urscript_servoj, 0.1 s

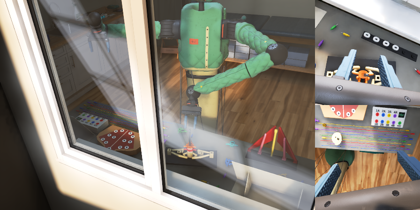R joints -63 79 91 122 101 -115 24, 443 -640 1390, 0 0 -100, 0 -100 0, 110. L joints 95 26 -119 113 38 -67 -78, 769 -3 1052, 65 -2 -76, -8 -100 -3, 43. Torso joints 862. Base. Camera 2169 186 2097, -82 -22 -53, -22 97 -7
servoj([-1.0983, 1.3778, 1.5817, 2.1340, 1.7554, -2.0157, 0.4110]) # right
rq_move(0) # right
servoj([1.6618, 0.4528, -2.0773, 1.9751, 0.6693, -1.1756, -1.3605]) # left
rq_move(155) # left
set_torso([0.862])
set_base([0.000, 0.000, 0.0000])

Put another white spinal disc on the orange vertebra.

servoj([-1.0966, 1.3795, 1.5842, 2.1307, 1.7574, -2.0191, 0.4104]) # right
servoj([1.6601, 0.4420, -2.0992, 1.8122, 0.8103, -0.9665, -1.5934]) # left
set_torso([0.860])
set_base([0.000, 0.000, 0.0001])
